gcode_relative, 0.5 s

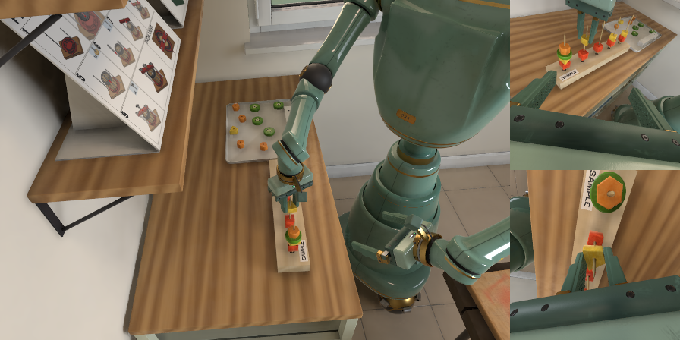R 538 -67 902, 0 0 -100, 98 -21 0, 27. L 487 162 972, 5 -89 -45, -100 -5 0, 110. Camera 986 400 1719, -41 -56 -72, -77 64 -6

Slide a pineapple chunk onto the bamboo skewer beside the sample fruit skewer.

T1 G91 G1 X0.6 Y-0.2 Z-12.4 A0.0 B0.0 C0.0 S24.4
